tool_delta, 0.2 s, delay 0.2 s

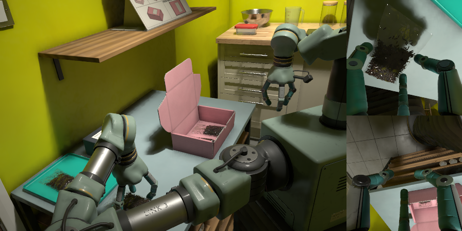R 346 470 899, 0 100 0, -95 0 -31, 47, tips 0 -32 146, 27 16 146, -27 16 146. L -150 564 575, 3 99 11, -51 -7 85, 76, tips 0 30 147, 65 -37 148, -27 -19 147. Base. Camera 1413, -4 48 88, 100 8 0

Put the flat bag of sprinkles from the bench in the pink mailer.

R500500500500500500499t500499500i500500500m500500500 L407525480496504500485t500497499i487508503m505498499 B500500500
